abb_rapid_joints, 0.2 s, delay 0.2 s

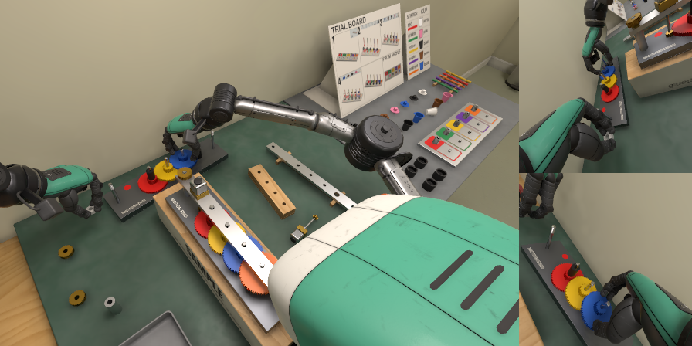R joints 124 24 -92 71 85 -60 24, 721 -26 69, 5 2 -100, 89 46 5, 42, tips 15 18 124, 23 75 126, 6 75 125, -10 40 66, -21 39 59. L joints 108 44 -62 69 102 -83 -37, 670 216 85, 1 -2 -100, -46 89 -2, 8, tips 15 -32 125, 24 -51 125, 6 -58 126, -10 -42 58, -22 -41 53. Torso joints 84. Base. Camera 201 189 621, 48 -46 -75, -62 -78 8
T_ROB_R: MoveAbsJ [123.8,23.8,-91.9,71.1,84.7,-59.6,23.5], vmax, fine, tool0;
T_ROB_R: g_MoveTo 42.1;
T_ROB_R: Set_thumb [14.8,18.3,124.2];
T_ROB_R: Set_index [23.5,75.4,125.7];
T_ROB_R: Set_middle [6.5,75.4,125.3];
T_ROB_R: Set_ring [-9.9,40.1,65.9];
T_ROB_R: Set_little [-20.8,39.2,59.2];
T_ROB_L: MoveAbsJ [107.7,44.0,-61.7,69.0,101.6,-83.1,-37.2], vmax, fine, tool0;
T_ROB_L: g_MoveTo 7.7;
T_ROB_L: Set_thumb [14.9,-31.7,125.2];
T_ROB_L: Set_index [24.1,-51.2,125.3];
T_ROB_L: Set_middle [6.1,-57.6,125.8];
T_ROB_L: Set_ring [-10.3,-41.7,58.3];
T_ROB_L: Set_little [-21.7,-40.5,53.0];
Set_torso [84.1];
Set_base [0.0,0.0,0.0];

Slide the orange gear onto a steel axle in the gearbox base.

T_ROB_R: MoveAbsJ [128.8,23.3,-91.1,68.7,89.2,-63.5,20.4], vmax, fine, tool0;
T_ROB_R: g_MoveTo 42.0;
T_ROB_R: Set_thumb [15.1,17.7,124.2];
T_ROB_R: Set_index [23.9,74.7,125.6];
T_ROB_R: Set_ring [-9.9,40.0,66.0];
T_ROB_R: Set_little [-21.4,39.2,58.9];
T_ROB_L: MoveAbsJ [108.5,44.1,-61.5,69.2,101.6,-83.5,-36.8], vmax, fine, tool0;
T_ROB_L: g_MoveTo 0.0;
T_ROB_L: Set_thumb [14.2,-39.7,123.2];
T_ROB_L: Set_index [23.7,-50.0,124.9];
T_ROB_L: Set_middle [6.2,-50.7,122.9];
T_ROB_L: Set_ring [-10.4,-41.7,58.0];
T_ROB_L: Set_little [-21.4,-40.5,53.2];
Set_torso [81.3];
Set_base [-0.1,0.0,0.0];
